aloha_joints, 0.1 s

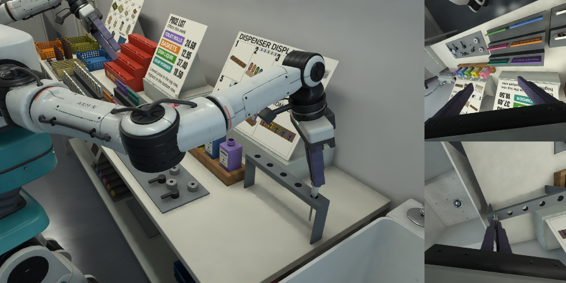R joints 93 84 -83 71 -100 86 -150, 432 -681 992, 19 -18 -97, 70 72 0, 7. L joints 92 55 -74 91 -67 74 -164, 540 174 1090, 21 -60 -77, 41 77 -48, 128. Torso joints 364. Base. Camera -177 -895 1445, 66 55 -51, 64 -77 0
[1.598, 0.955, -1.285, 1.594, -1.177, 1.299, -2.854, 1.00, 1.623, 1.471, -1.449, 1.241, -1.751, 1.509, -2.612, 0.05, 0.364, 0.000, 0.000, 0.000]

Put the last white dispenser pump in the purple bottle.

[1.592, 0.958, -1.286, 1.598, -1.179, 1.293, -2.857, 1.00, 1.727, 1.445, -1.458, 1.208, -1.775, 1.600, -2.634, 0.00, 0.367, 0.000, 0.000, 0.000]
